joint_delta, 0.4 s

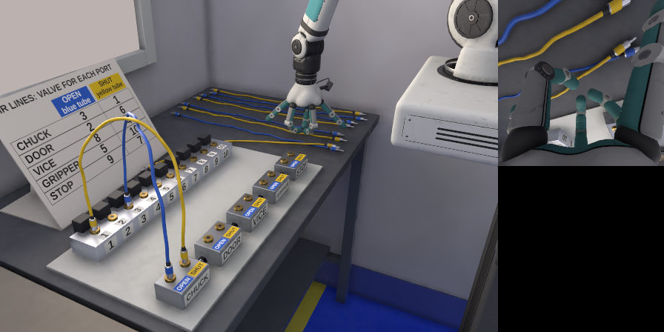R joints 29 48 108 0 24 -132, 489 -237 909, 0 0 -100, -22 98 0, 22, tips 0 -19 132, 113 -37 129, 11 15 133, -11 15 133, -113 -36 129. Torso joints 840. Base. Camera 54 900 1442, 42 -77 -47, -88 -47 -1

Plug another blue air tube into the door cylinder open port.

R452539408504552498501t500500500i500500500m500500500r500501500l500500500 B500500500
